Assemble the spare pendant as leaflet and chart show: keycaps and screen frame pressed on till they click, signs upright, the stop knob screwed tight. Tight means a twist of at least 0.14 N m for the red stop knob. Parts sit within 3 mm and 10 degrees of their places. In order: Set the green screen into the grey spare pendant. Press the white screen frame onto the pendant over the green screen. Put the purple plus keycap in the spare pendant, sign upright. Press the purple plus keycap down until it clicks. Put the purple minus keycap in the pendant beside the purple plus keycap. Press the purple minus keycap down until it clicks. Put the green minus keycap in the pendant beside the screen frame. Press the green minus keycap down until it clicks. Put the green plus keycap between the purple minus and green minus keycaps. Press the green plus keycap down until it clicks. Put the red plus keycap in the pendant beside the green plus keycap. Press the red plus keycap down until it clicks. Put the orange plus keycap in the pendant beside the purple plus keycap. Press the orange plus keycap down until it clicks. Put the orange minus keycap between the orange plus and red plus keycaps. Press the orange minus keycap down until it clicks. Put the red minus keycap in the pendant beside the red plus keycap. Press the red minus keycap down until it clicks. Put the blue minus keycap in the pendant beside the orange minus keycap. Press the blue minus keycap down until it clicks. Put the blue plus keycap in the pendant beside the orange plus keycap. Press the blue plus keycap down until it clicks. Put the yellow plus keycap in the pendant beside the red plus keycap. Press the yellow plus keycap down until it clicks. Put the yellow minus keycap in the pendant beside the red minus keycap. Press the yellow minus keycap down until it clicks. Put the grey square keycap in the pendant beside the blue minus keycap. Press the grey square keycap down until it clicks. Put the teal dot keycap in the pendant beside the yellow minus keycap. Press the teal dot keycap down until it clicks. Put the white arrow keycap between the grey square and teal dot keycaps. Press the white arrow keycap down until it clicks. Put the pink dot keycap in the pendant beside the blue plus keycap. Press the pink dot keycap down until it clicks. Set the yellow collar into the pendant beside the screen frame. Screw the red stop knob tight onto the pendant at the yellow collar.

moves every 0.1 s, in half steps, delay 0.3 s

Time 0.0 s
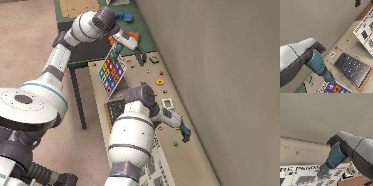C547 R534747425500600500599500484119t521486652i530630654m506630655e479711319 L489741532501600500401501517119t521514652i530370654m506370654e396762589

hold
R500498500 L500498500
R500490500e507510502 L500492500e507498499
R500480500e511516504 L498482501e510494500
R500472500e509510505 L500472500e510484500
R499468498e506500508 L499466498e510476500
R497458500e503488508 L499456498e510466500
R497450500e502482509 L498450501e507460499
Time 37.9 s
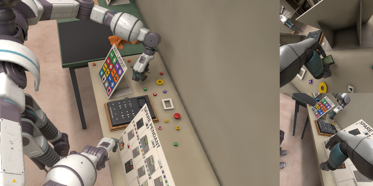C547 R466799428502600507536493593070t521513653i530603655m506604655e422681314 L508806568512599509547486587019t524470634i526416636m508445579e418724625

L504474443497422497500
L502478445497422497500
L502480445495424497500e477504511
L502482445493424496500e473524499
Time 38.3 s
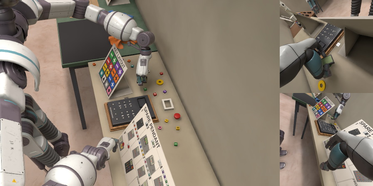C547 R466799428502600507536493593070t521513653i530603655m506604655e423681314 L509801557507599515495486599019t524470634i526416636m508445579e412725628

L501484447493422496500e470548486
L499490448493422496500e473558477
L498494450493422494500
L498500450494424492500
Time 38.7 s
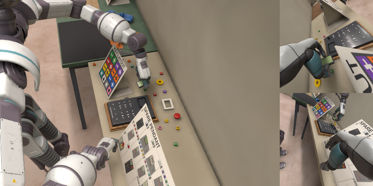C547 R466799428502600507536493593070t521513653i530603655m506604655e422681314 L509797546500599513444489582019t524470634i526416636m508445579e407729628

L496510451494424492500
L496518451494424492500
L495526455494424490500
L494534459497428489500
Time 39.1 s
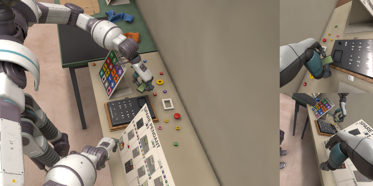C547 R466799428502600507536493593070t521513653i530603655m506604655e422681314 L509796535496600507409494541019t524470634i526416636m508445579e404742621

L494540466499440489500e491574428
L494540474500454492500e495556439
L496532484501472494500
L498522493
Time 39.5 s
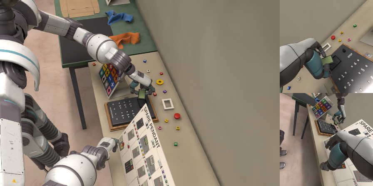C547 R466799428502600507536493593070t521513653i530603655m506604655e422681314 L508802527500600500400500491019t524470634i526416636m508445579e401759606

L500512498502496499500
hold
hold
hold
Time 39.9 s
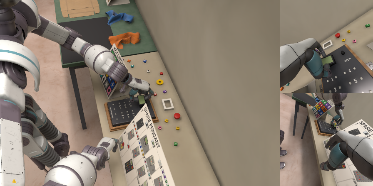C547 R466799428502600507536493593070t521513653i530603655m506604655e422681314 L507807524503600501404503474019t524470634i526416636m508445579e400763601

hold
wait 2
L505506505500498500500
L510514509500496500500
L508514508
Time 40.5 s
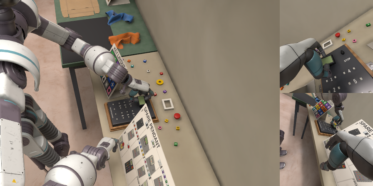C547 R466799428502600507536493593070t521513653i530603655m506604655e422681314 L508808524504600501404504473019t524470634i526416636m508445579e400764601

L505510503
L503508503
L503508503
L503506503
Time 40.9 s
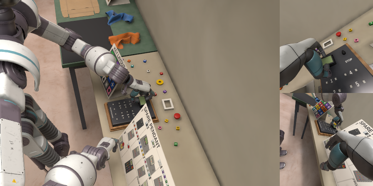C547 R466799428502600507536493593070t521513653i530603655m506604655e422681314 L509810525503600501404504472019t524470634i526416636m508445579e400764600

L503506503
hold
hold
hold
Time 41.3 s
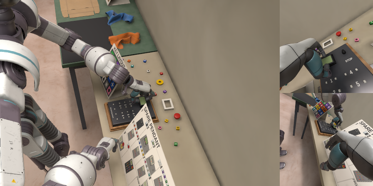C547 R465799428502600507536493593070t521513653i530603655m506604655e422681314 L509811526504600501404504472019t524470634i526416636m508445579e400764600

L501502504
L499502506t501490497
L497502503
L496502501
L497502497
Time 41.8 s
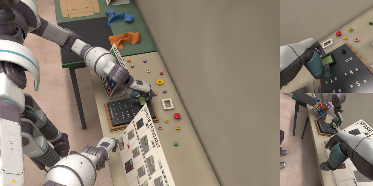C547 R466799428502600507536493593070t521513653i530603655m506604655e422681314 L509811526504600501404504472019t524470634i526416636m508445579e400764601

L500502494
L501502494
L503502497
L502502500
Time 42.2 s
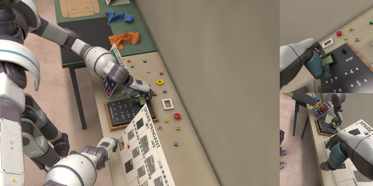C547 R466799428502600507536493593070t521513653i530603655m506604655e422681315 L509811526504600501404504472019t524470634i526416636m508445579e400764600

L500502502
hold
hold
hold
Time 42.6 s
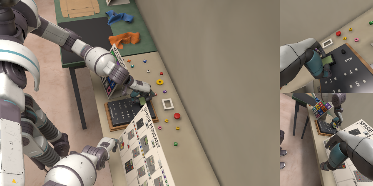C547 R466799428502600507536493593070t521513653i530603655m506604655e422681314 L509811526504600501404504472019t524470634i526416636m508445579e400765600

Lt501495498i501506498
L500500502t499500500i500501500
L500498502t500501500i500499500
hold
L500498500t500502500i500498500
L500496500t500503500i499495500m500501505
L500492500t500506500i499493499m500500507
L500488500i499494499m500499509
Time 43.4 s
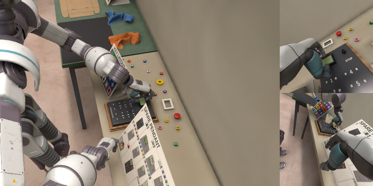C547 R466799428502600507536493593070t521513653i530603655m506604655e422681314 L509811526503600501404504472021t524471634i526415636m508445579e400764600

L500484500t500503499m500500508
L500484500m500501506e509492506
L500488500m500501504
Lm500500503
